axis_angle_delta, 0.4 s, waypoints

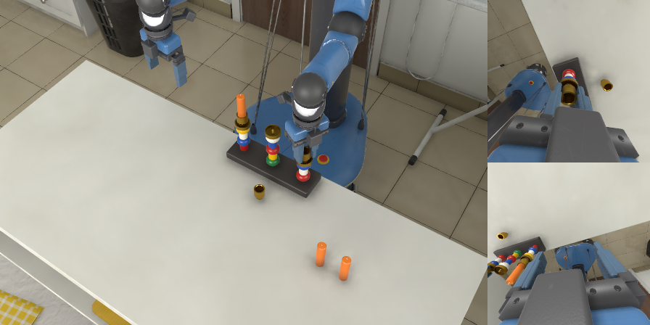R 638 3 261, 0 0 -100, 0 -100 0, 94. L 538 373 128, 0 0 -100, 93 -37 0, 29. Camera 1276 888 1217, -44 -44 -78, -67 74 -4

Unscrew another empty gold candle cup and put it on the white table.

right position: 0.0 -0.1 0.0
left position: 0.0 0.0 0.1; rotation: 0.00 0.00 1.00 10.7; gripper: 2.4
